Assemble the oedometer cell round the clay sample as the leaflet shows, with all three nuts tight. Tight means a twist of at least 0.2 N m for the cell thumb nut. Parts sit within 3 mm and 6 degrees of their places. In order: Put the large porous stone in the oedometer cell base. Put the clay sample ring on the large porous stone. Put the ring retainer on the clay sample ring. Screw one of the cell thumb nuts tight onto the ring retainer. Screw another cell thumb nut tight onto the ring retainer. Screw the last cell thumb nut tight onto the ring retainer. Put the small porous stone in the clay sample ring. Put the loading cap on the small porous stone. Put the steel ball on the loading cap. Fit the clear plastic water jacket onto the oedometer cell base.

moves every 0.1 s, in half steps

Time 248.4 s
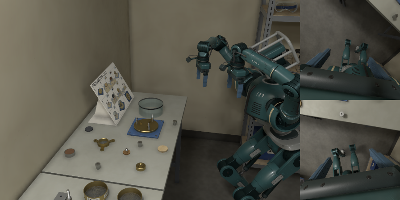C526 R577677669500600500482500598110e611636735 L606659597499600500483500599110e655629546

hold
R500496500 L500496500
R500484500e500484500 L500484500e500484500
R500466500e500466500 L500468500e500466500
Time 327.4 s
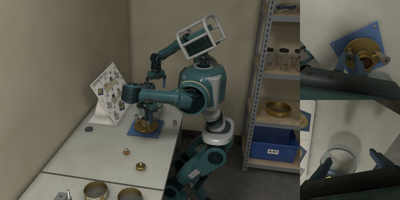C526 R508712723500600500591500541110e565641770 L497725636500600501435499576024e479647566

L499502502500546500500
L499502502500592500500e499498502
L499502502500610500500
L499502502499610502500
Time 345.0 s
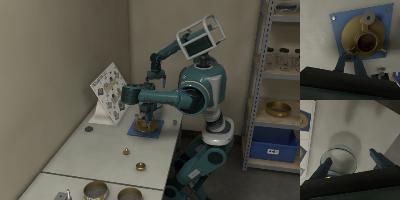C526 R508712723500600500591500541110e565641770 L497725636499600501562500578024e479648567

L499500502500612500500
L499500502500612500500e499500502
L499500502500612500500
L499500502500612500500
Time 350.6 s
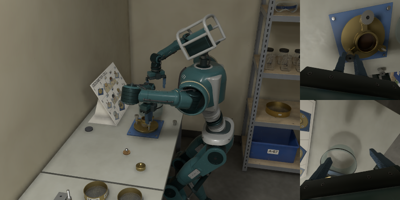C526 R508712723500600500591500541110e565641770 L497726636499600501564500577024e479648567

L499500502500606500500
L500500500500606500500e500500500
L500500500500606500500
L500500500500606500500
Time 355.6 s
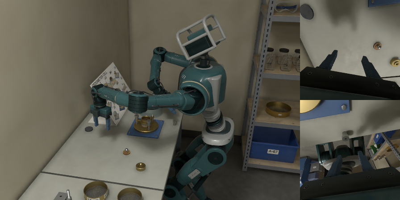C526 R538722659562579499506496600047e515656731 L433713598500600500590500456071e487649548

R503550499 L406496445499394502500e474504537
R499530502498498499500 L407496447499398502500e470508546
L413500449497412501500e469512556
R500504500 L421504455497430501500
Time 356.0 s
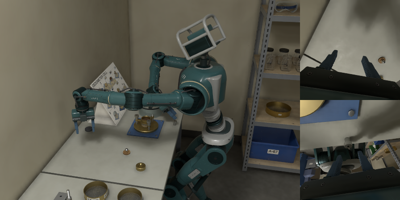C526 R538729659564576499502500600047e514662730 L413712586501600501596499530071e482650558

L450510473499462502500
R500500500 L480516492499488502500
L496512500
hold
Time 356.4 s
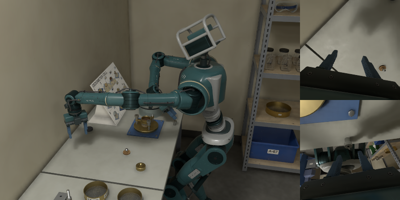C526 R539730659564577499502500600047e513662730 L407714583500600500589500546071e479653563

hold
hold
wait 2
R502524501
R502548501
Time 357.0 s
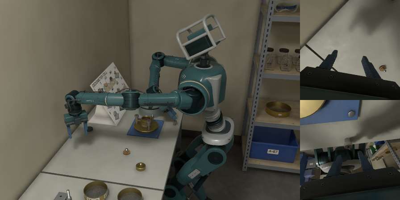C526 R539731659564577499502500600047e513663730 L407714583500600500589500546071e479653563

R503552499
R500540500
R500522500
R500508500
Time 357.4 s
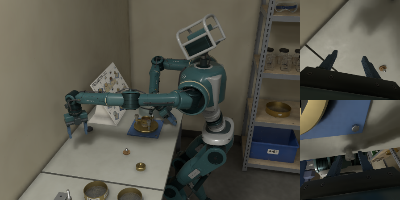C526 R539740659564577499502500600047e513669729 L407715583500600500589500546071e479653563

hold
R500500500500500500460
R500498500500500500460
R500498500500500500460
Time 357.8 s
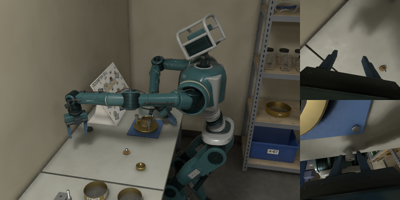C526 R539740659564577499502500600034e513669729 L407715583500600500589500546071e479653563

R500500500500500500466
hold
hold
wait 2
R500482500
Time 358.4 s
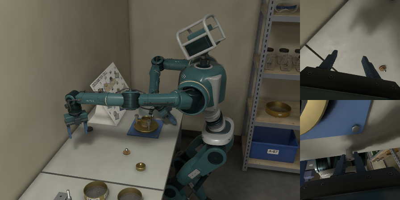C526 R539740659564577499502500600024e513669729 L407715583500600500589500546071e479653563

R500458500
R500428500e504454510 Le500500500
R497408501e507442509
R485400500e509444510
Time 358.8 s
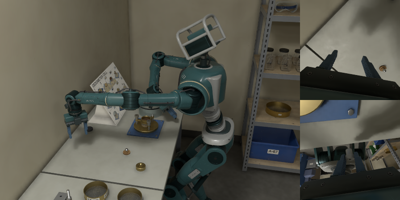C526 R538726659564577499502500600024e514660731 L407715583500600500589500546071e479654563

R470406501e509452506
R438436503e503474499
R410468503e495490485
R395492503
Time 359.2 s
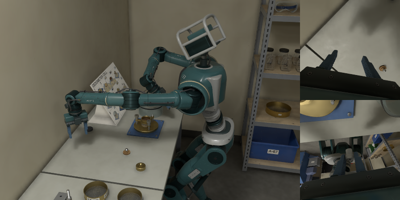C526 R526712659564576498502500600024e515653730 L407714583500600500589500546071e479654563

R393502502
R403510504
R419520504
R452524502
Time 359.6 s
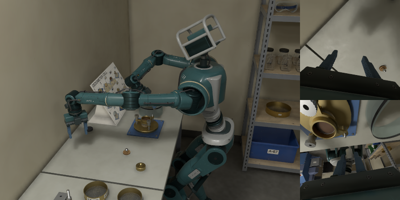C526 R506713660565576498502500600024e511657723 L407714583500600500589500546071e479654563

R483524500e494508487
R498516499
hold
hold
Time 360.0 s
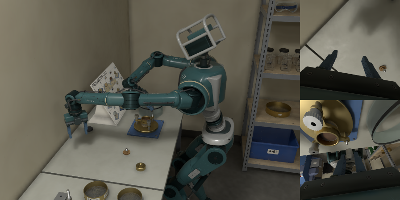C526 R503716660564577498502500600024e511658722 L407715583500600500589500546071e479653563

hold
R503506499
R505512498
R504516495
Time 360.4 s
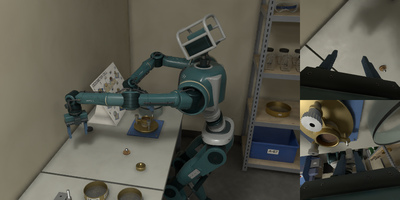C526 R504718660564577498502500600024e510659722 L407715583500600500589500546071e479653563

R503516497
R501516498
R500516500
R500518500
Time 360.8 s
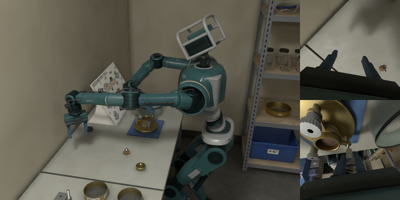C526 R504721659564577498502500600024e510661721 L407715583500600500589500546071e479653563

R500518500
R500516500
R500514500
R500508500
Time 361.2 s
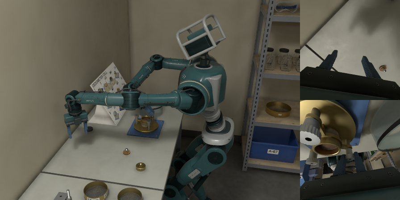C526 R504724659564577498502500600024e510663721 L407714583500600500589500546071e479653563

hold
hold
R502504501500500500511
hold
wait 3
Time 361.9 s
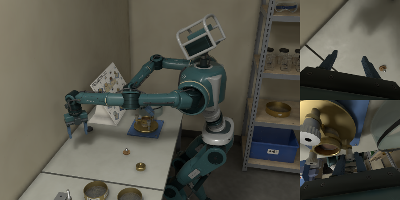C526 R504725659564577498502500600032e510663721 L407715583500600500589500546071e479653563

hold
R500500500499488508500
R498500499499468523500
R498498499496454535500e500458489
